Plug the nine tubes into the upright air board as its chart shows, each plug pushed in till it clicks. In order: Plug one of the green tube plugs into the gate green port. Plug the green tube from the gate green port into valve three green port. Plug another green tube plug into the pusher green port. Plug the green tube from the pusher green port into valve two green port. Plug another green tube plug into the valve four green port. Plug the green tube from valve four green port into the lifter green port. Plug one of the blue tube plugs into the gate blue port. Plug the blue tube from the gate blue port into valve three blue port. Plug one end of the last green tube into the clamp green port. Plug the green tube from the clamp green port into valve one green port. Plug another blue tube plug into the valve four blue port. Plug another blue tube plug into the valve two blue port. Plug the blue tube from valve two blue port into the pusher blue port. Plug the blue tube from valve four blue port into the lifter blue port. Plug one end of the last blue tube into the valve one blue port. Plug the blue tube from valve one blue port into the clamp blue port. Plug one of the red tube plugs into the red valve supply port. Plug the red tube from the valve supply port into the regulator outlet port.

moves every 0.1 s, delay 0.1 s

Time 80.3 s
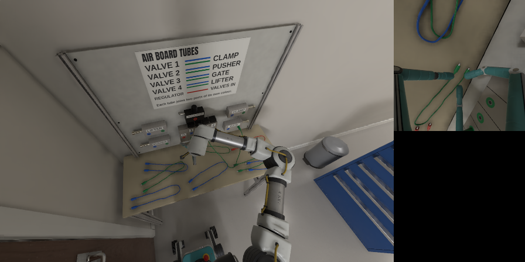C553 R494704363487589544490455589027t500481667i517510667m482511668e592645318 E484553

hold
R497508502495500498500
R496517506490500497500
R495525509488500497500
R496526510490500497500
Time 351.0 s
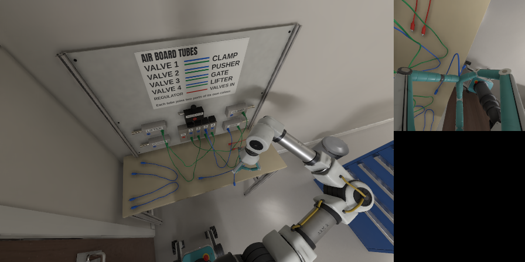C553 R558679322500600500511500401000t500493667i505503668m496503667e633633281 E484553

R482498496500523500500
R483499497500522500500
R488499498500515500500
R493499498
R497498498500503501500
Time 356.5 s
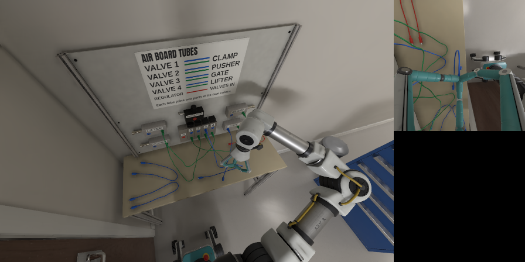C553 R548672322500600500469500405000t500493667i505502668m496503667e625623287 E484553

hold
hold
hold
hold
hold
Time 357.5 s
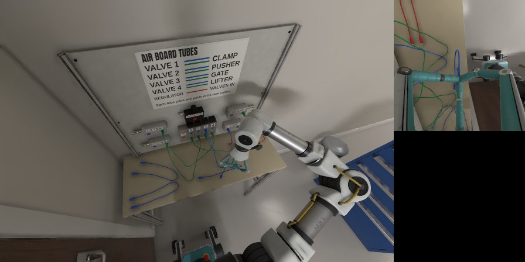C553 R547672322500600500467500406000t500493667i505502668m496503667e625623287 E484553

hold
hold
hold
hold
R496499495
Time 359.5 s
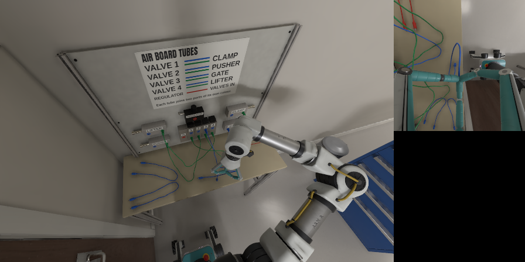C553 R537672313500600500473500404000t500493667i505502668m496503667e620618290 E484553

R497504497
R499505498
R502506500
R506507501500499500500
R511508502
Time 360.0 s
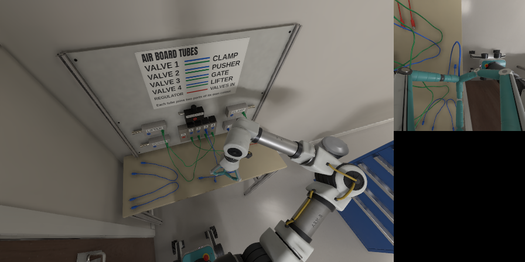C553 R536675313500600500474500403000t500493667i505502668m496503667e620618290 E484553

R514509503500498500500
R518511504500498500500
R520512505500497500500
R522513506500497499500e517517489
R523513506500497499500e518517487
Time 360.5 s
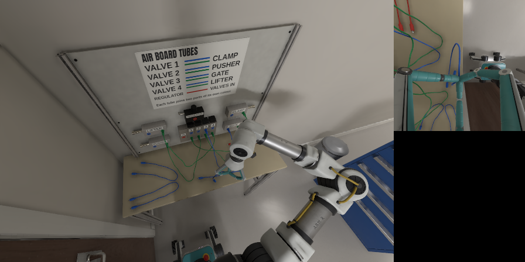C553 R543679315500600500477499403000t500493667i505502668m496503667e625624288 E484553

R523513506500497499500
R523515506501497500500
R521517506500497500500
R519519505500496500500
R518520504500496500500
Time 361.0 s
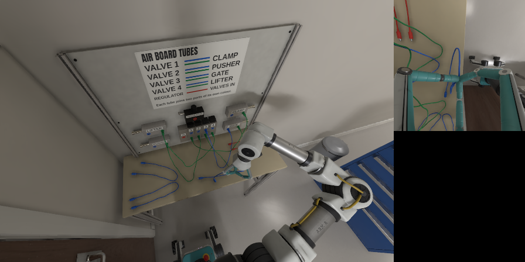C553 R553686318500600499481499402000t500493667i505502668m496503667e631631283 E484553

R517521505501496499500
R517522504501496499500
R515523504500496499500
R513523503500496500500
R510523502500496500500
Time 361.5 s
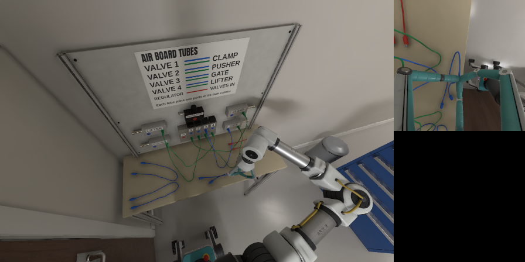C553 R560695321500600499487499401000t500493667i505502668m496503667e636638280 E484553

R508524502501496500500
R506524501501496500500
R506525501501496500500
R506523501500497500500
R504516501500498500500
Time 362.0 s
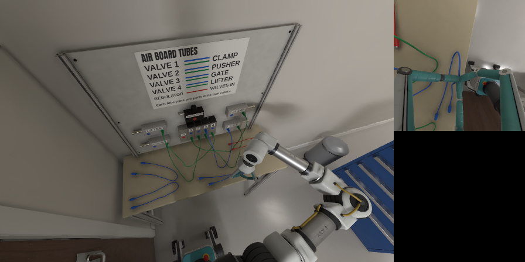C553 R563706322500600500493500400000t500493667i505502668m496503667e638644277 E484553

R502508500
hold
hold
hold
hold
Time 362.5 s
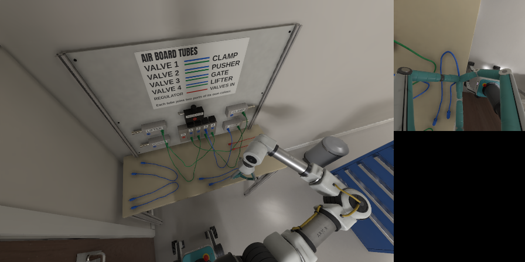C553 R564709322500600500494500400000t500493667i505502668m496503667e639646276 E484553

R499506499500499500500
R500513500
R501519500
R501520501500499500500e502504497
R500519500501498500500e502504498
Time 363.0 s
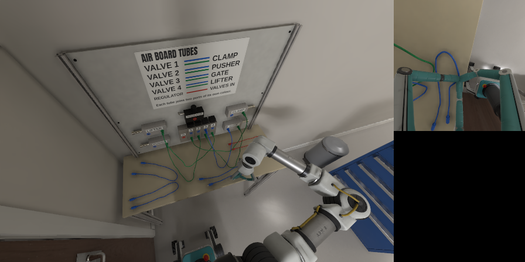C553 R564714322500600499495499400000t500493667i505502668m496503667e639647276 E484553

R500517500e502503499
R499514500500498500500e501504499
R500512500500498500500e501504500
Re502503499
R499503499
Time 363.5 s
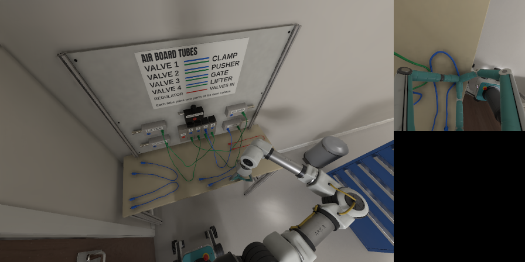C553 R564721324500600499497499400000t500493667i504502668m496503667e639648276 E484553

hold
hold
hold
R499499499
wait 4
Rt500503498i496498497m503498498
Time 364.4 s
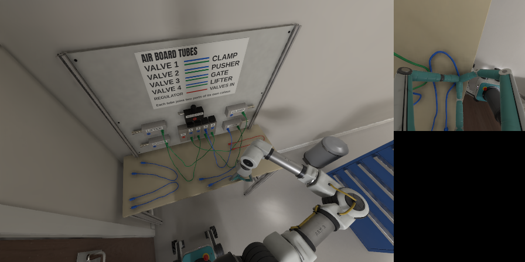C553 R564721324500600500498500400000t500493667i504502668m496503667e639648276 E484553

Rt500498499i502501498m498501499
Rt500494500i507504499m493504500
Rt500493501i508505501m492504501
hold
Ri502501501
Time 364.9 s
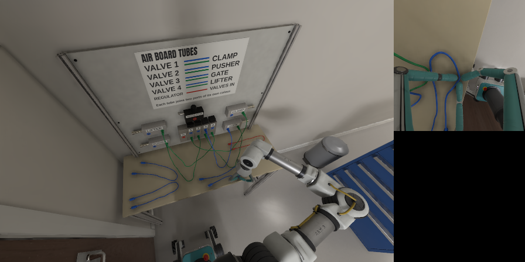C553 R564721324500600500498500400013t500487667i511506667m489506667e639648276 E484553

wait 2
Rt500499501
hold
R499496499
R499492499t500499500
R499487499
R499482499
R500478499
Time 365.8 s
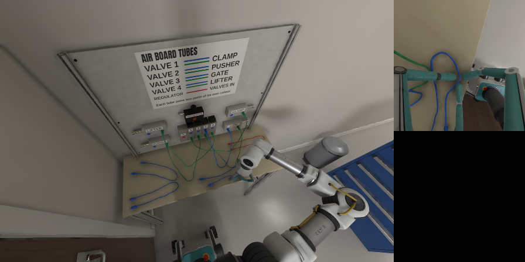C553 R564719323500600500498500400016t500485668i512507668m488507667e639648276 E484553

R500475499t500501500
R499480498
R499487498
hold
hold
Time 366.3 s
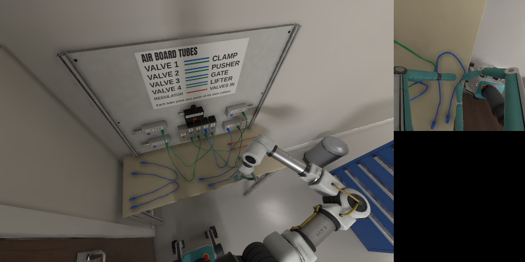C553 R564712323500600500498500400015t500486668i512507668m488507667e639646276 E484553

hold
R491494498503493500500t500498500i501501500m499501500
R484488498506486500500t500496500i504502500m497502500
R477484497508480500500t500496500m497502500
R476483496509477501500
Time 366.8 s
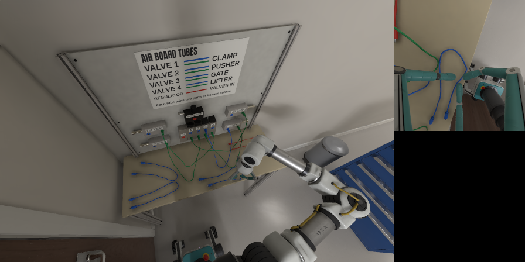C553 R561709323500600503507503400020t500483668i514508668m486508667e638645277 E484553

R475485496509477502500
R476487496509477503500
R475490497509477503500
R475493497509477504500e502500496
R475496496508477504500e503500496
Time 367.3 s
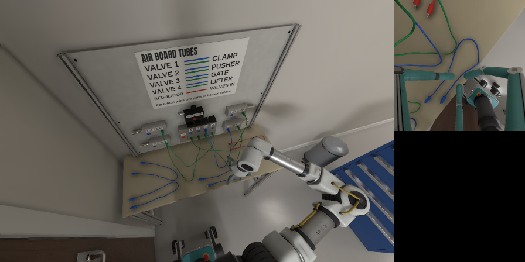C553 R551704323494599515538516409023t500482668i516509668m485509668e637643279 E484553

R476498496508477505500
R476499496508477505500
R476499497508477506500
R476499497507477506500
R475498497507477507500
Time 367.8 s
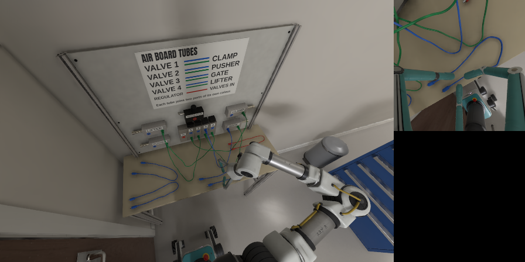C553 R541704323481596522564529429023t500482668i516509668m485509668e638643278 E484553

R475499496506477507500
R475499496506477508500
R476499496505477508500
R476499496505477509500
R476499497504477509500
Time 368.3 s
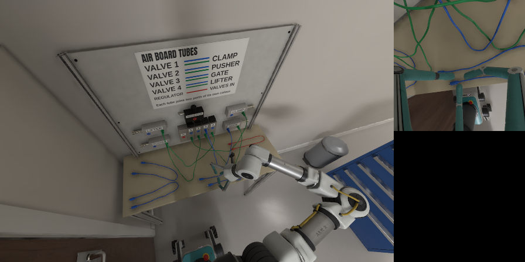C553 R530704322464591521580541456023t500482668i516509668m485509668e638646278 E484553

R475500497503477509500
R475500497503477509500
R476501497503478509500
R483500498502485507500
R491499499501492504500
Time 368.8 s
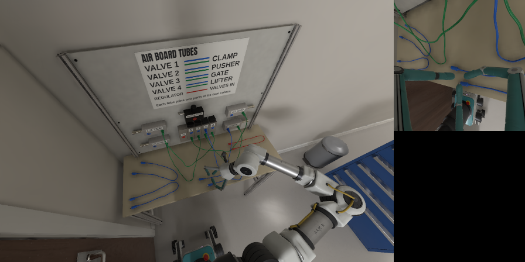C553 R519704320448585510584553484023t500482668i516509668m485509668e638648279 E484553

hold
hold
R499499498
Re502499497
hold
hold
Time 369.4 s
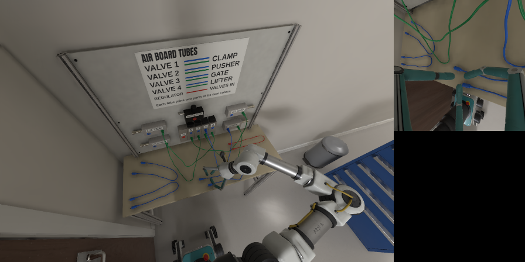C553 R517704320446584508583555488023t500482668i516509668m485509668e638648279 E484553

hold
hold
R490511500
R481523500
R474532501500499500500
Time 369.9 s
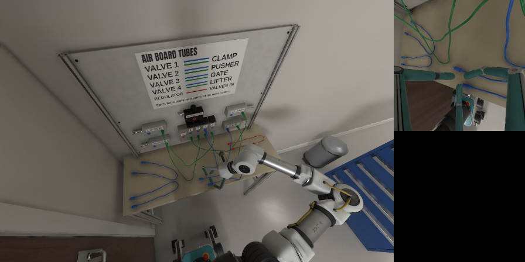C553 R516706321446584508583555488023t500482668i516509668m485509668e637648280 E484553

R474532501e484495523
R479526500
R484520500
R489515500
R492511499
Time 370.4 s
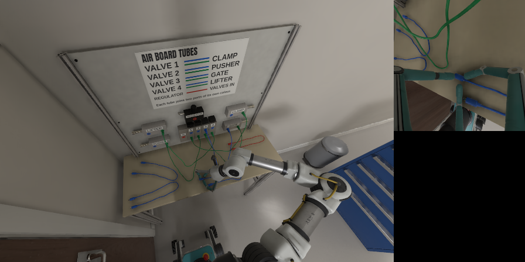C553 R507717321446584507583555489023t500482668i516509668m485509668e631645289 E484553

R494506499
R497503499
hold
Ri500501501m499501501
Ri500502501
Rm499502502
Rt500505500i496499501m504499501
hold
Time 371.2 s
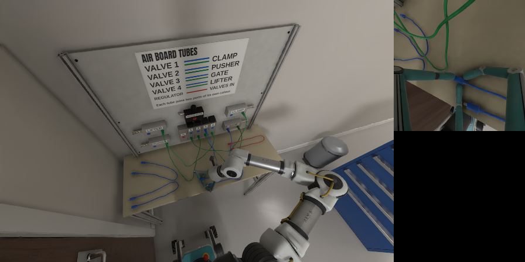C553 R506719321446584508583555489022t500482668i515508667m485508666e629645291 E484553

Rt500505500m504499501
Rt500505500i496498501m504499501
Rt500501500m500501501
Rt500502498i498499498m503499498
Rt500505496i495498496m506497496
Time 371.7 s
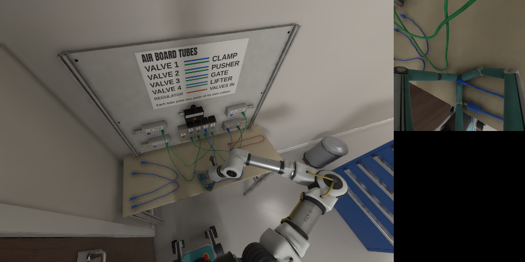C553 R506719321446584508583555489013t500487668i511506668m488506668e629645291 E484553

hold
Rt500506497i494498497m507496497
Ri493498497m508496496
Rt500504499i492498496m509495495
Rm510495494
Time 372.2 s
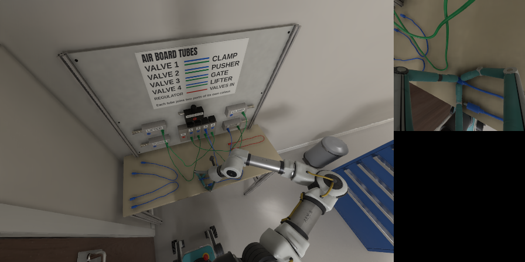C553 R506719321446584507583555489010t500490665i511504666m488506667e629645291 E484553

Ri491498496m511495494
hold
R499501499500500499500
hold
Rt500502501i490499495
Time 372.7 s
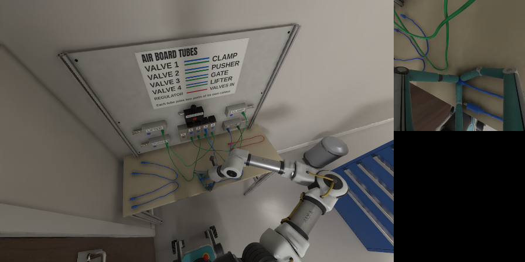C553 R506719321446584507583555489009t500491664i510504666m488506667e629645291 E484553

hold
hold
R500495498
R500489498
R500481499i490500494m512495492
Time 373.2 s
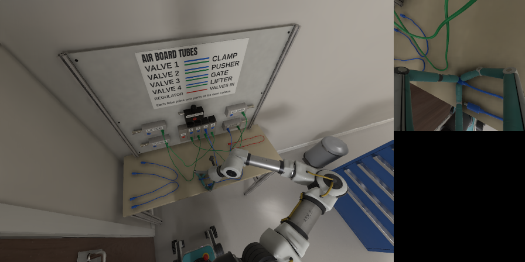C553 R506719321446584507583554489010t500491665i510504667m488506667e629645292 E484553

R500475499499501500500
R501472499498504501500m511495493
R503471498496508501500
R506472498493513502500t500501500m512495493
R508474498491517503500i490500495
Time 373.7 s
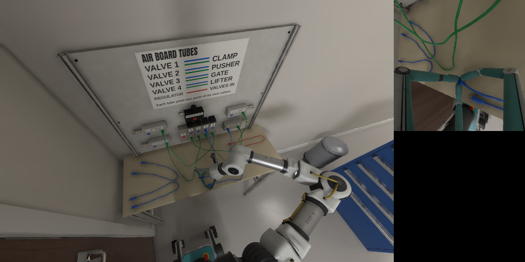C553 R506710321446584508582554484009t500491666i510505666m488505667e630643289 E484553

R510476499489519504500
R511476499489520504500m512496492
R512476499489520505500
R512475500490520506500
R515471504490520507500t500501501m513496492
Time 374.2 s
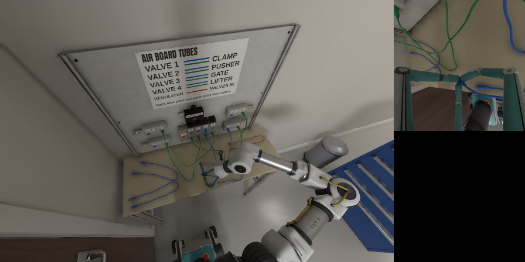C553 R511700321444582510572554456009t500491666i510505666m488505667e634644284 E484553

R518466509491520507500
R521462513492521508500
R523458517492521509500
R525458519493521509500m513497492
R524459521493520510500
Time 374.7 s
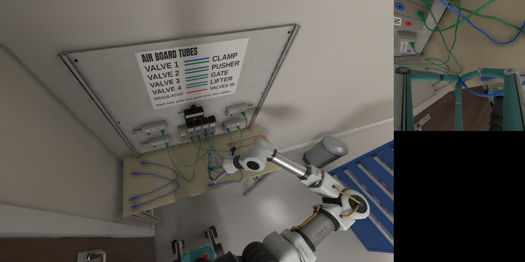C553 R518686326439578517549554431009t500491667i510506666m488505667e640647276 E484553

R522466524494520510500
R519474526495520511500
R517482530496521511500
R515487532497521511500t500500499
R513491533498521511500t500499500
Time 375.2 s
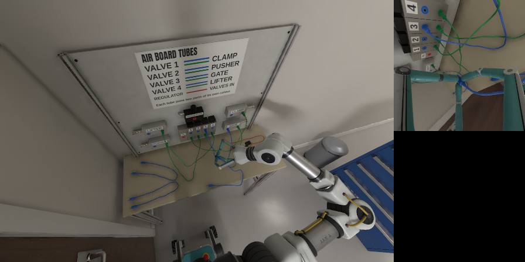C553 R526673338435570529519552417009t500492667i510506666m488505667e643651269 E484553

R510494534499521511500
R506499535500521512500t500500501
R502504537500521512500m513498492
R498509538501520511500t500501500
R495511538502518510500i490499496
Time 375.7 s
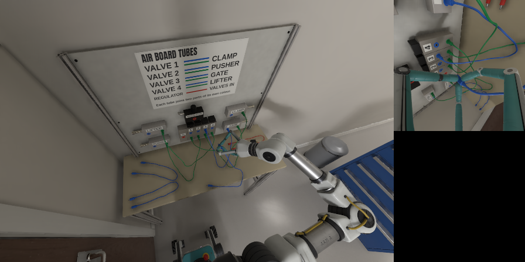C553 R530671354435560547485550415010t500491667i510506666m488505666e644653267 E484553

R492511538502514508500
R490511537502510506500
R489510537
R489509535
R492505524
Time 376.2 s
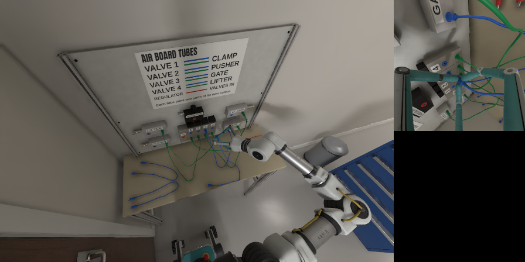C553 R528675371439553559464548420010t500491667i510506666m488505666e641651273 E484553

Re494488508
R498499503
hold
hold
hold
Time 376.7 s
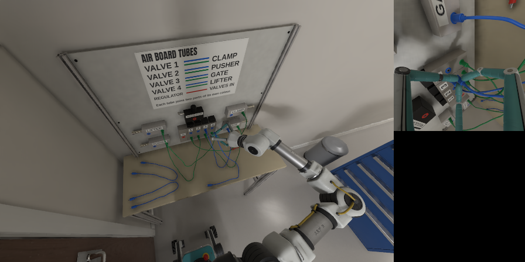C553 R526677377439552560463548421010t500491667i510506666m488505666e639649278 E484553

R497498501501500500500
R496498505502500500500
R495498508503500500500
R494498509503500500500
R494498508504500501500m513498493
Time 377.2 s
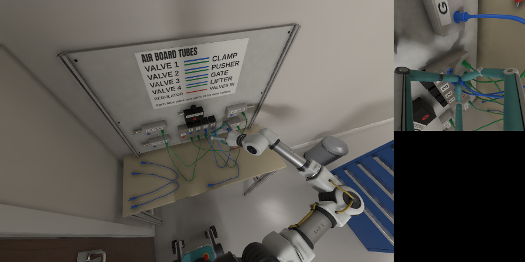C553 R525677379439551561463550422010t500491667i510506666m488505666e638649279 E484553

R495498508
R496499507
R496498506501500500500
R496498505
R497498504501500500500
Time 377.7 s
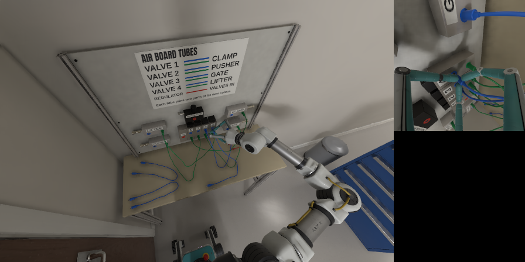C553 R523676383439548562463552423010t500491667i510506666m488505666e636648281 E484553

R499498503503503500500
R499498503505505501500
R498498502505505501500
hold
hold
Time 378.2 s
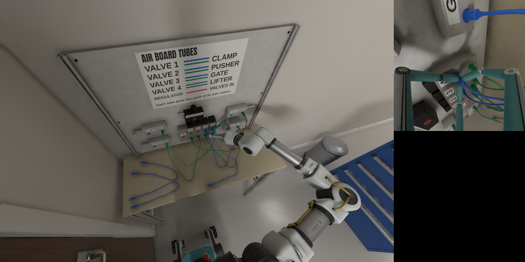C553 R523676385441545567459555427010t500491666i510507666m489507666e636648282 E484553

hold
Ri489497495
hold
R499498501502502500500
R499499501506506501500
R499499501509509501500
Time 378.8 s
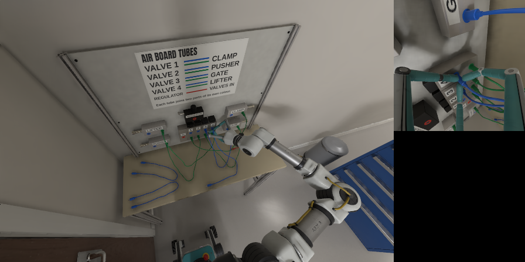C553 R523676385442544569458556429010t500492666i511508666m489507666e636648282 E484553

R499499502511511502500
R499499502512512502500t500504496i491494496m509494496
R499498503512513502500
R499496503511511502500
Rt500501500
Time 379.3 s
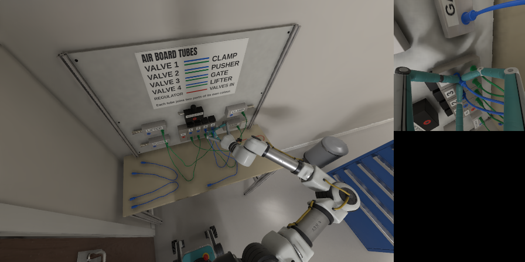C553 R524676386452531582447564445008t500494664i511505666m489506666e636648282 E484553

Ri490497496
hold
hold
Ri490497495
Ri492498497m507497497
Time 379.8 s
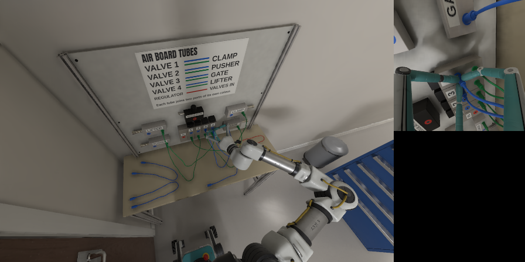C553 R524675387456526586444566450008t500494664i511505666m489506666e635649283 E484553

Ri497499499m503499499
R500498501501500500500t500499500i500500501m500500501
R500498499501499500500t500498500i501500500m499500500
R500499496502498501500t500497500i502501500m498501500
R500500492502498501500t500497500m498502499
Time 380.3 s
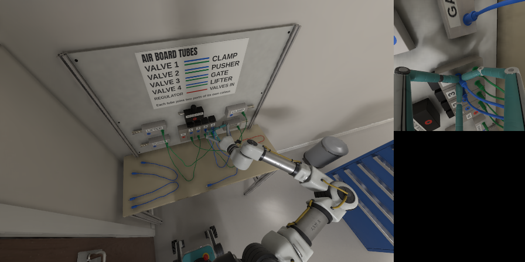C553 R524675387455526586444566451010t500492664i512506666m488506666e636649283 E484553

R501500489502498501500t500497500i503502500m497502500
R501501487502498501500t500494502i502501501m498501501
R501501487502498500500t500494503i501501501
R500500490502498500500i500501501
Rt500497502m500500501
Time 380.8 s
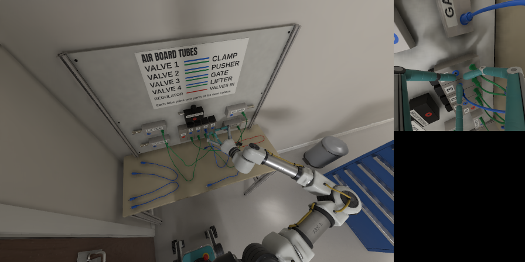C553 R525675383452523585444567451020t500485666i515508667m485508667e638651280 E484553

hold
R499499499
hold
hold
hold
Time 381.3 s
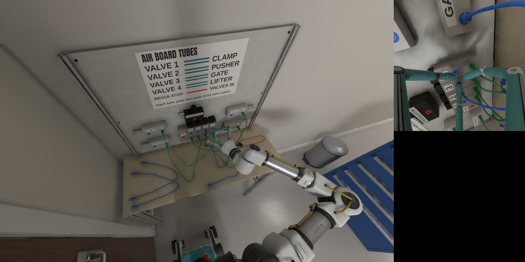C553 R525675382452522585445567451021t500483668i515508667m485508668e638651279 E484553

hold
hold
hold
R501498492t500499500i501501500m499501500
R503498485
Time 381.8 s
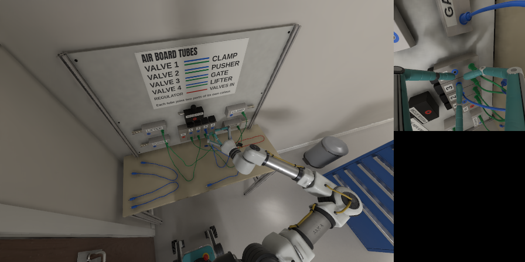C553 R525675382452522585445567451021t500483668i515508667m485508668e638651279 E484553

R505496479499499497500
R505495478497499493500
R505492480495498488500
R504490482494497483500
R503488482494495480500
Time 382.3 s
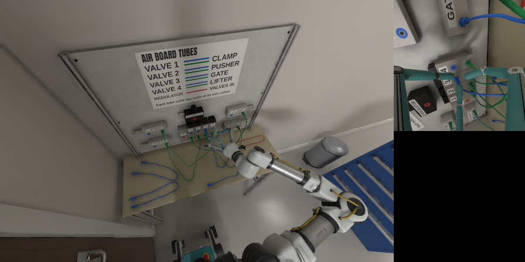C553 R527675375453529583451570448024t500482668i516509667m484509668e641652274 E484553

R502487482494495478500
R501488482495495478500
R502488482496495478500
R502488482498495477500
R502489482499495477500
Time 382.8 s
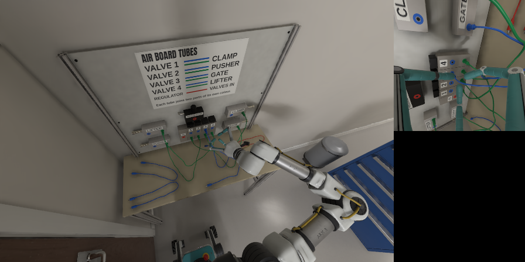C553 R529671368460548578478577441024t500482668i516509667m484509668e640648276 E484553

R502489482500496477500e492481508
R501489482501496477500
R502489482503496477500
R502490482504496478500
R501493488503497485500
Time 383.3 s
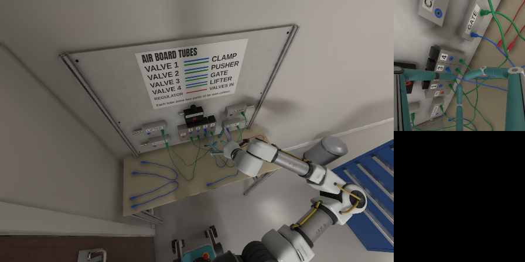C553 R531669361472558577508581442024t500482668i516509667m484509668e636641282 E484553

R500495493502499492500
hold
hold
hold
R505501488497503499500t500503500i498498500m502498500
